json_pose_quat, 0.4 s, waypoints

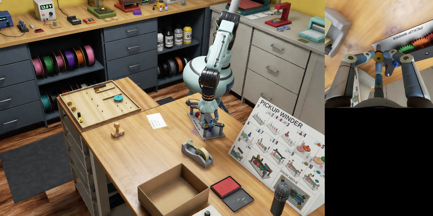R 115 -611 886, 1 0 -100, 14 99 0, 24, tips 0 -19 147, 17 10 146, -18 10 147. Base. Camera 527 -1807 1824, -40 73 -56, 88 48 1
{"arm": {"position": [0.115, -0.611, 0.886], "rotation": [0.004, 0.072, 0.997, -0.001], "gripper": 0.024, "thumb": [0.000, -0.019, 0.147], "index": [0.017, 0.010, 0.146], "middle": [-0.018, 0.010, 0.147]}, "base": [0.000, 0.000, 0.000]}

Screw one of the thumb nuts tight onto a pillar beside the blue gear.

{"arm": {"position": [0.114, -0.610, 0.885], "rotation": [0.004, 0.077, 0.997, -0.001], "gripper": 0.005, "thumb": [0.000, -0.012, 0.143], "index": [0.008, 0.005, 0.143], "middle": [-0.009, 0.005, 0.142]}}
